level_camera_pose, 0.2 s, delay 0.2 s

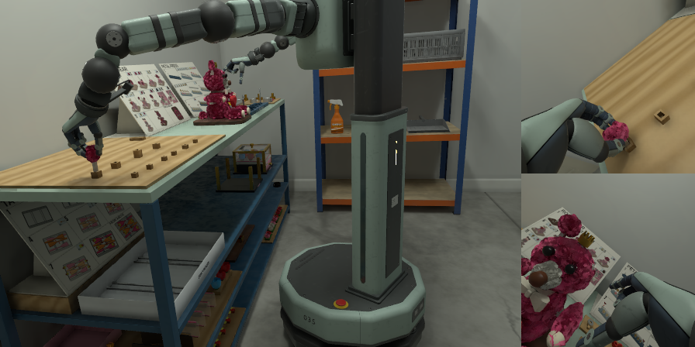R -137 63 1773, -49 87 -11, -86 -46 21, 60, tips 12 -10 103, 13 89 104, 6 36 62, -8 34 55. L -405 174 866, 5 97 24, 98 0 -20, 17, tips 13 -23 104, 20 -53 105, 5 -52 106, -8 -35 48. Base. Camera 1026, -2 28 96, 100 7 0
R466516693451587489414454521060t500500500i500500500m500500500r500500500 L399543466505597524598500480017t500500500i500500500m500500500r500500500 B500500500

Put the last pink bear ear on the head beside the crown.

R466516693451587489414454521061r500500499 L399540466505597524598500480002t501481494i499508497m500511495r500499498
